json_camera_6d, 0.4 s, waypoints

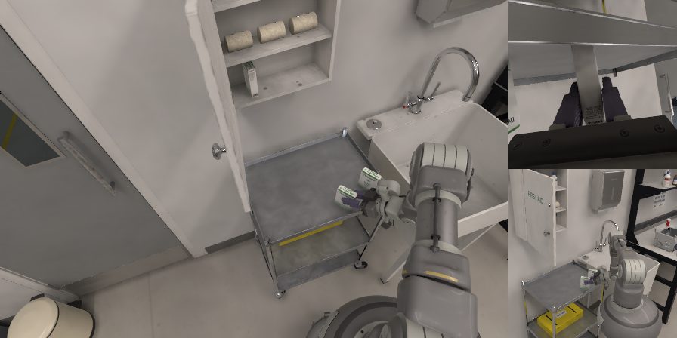R 353 106 1035, -63 -12 76, -62 66 -42, 30. Camera 997, -12 -60 -79
{"arm": {"position": [0.353, 0.106, 1.035], "rotation": [0.457, 0.740, 0.493, -0.623, 0.663, -0.416], "gripper": 0.030}}

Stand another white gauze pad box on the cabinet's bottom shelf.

{"arm": {"position": [0.285, -0.007, 0.949], "rotation": [0.414, 0.784, 0.462, -0.736, 0.587, -0.337], "gripper": 0.027}}
